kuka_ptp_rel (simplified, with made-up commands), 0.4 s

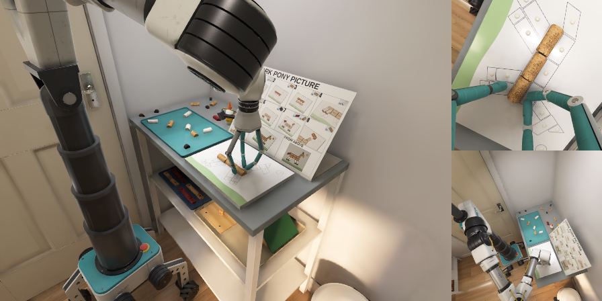R joints 13 76 -51 123 56 -69 55, 353 -393 34, -1 0 -100, 99 -12 -1, 25, tips 0 -42 199, 6 3 199, -6 5 201. Torso joints 545. Base. Camera -180 -805 532, 61 57 -55, 68 -73 0

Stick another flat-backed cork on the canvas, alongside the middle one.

PTP_REL {A1 8.01, A2 -8.38, A3 -0.48, A4 1.00, A5 0.54, A6 -11.46, A7 -7.65}
GRIP(24.2)
SET_middle({middle_x -0.3, middle_y -1.9, middle_z -1.0})
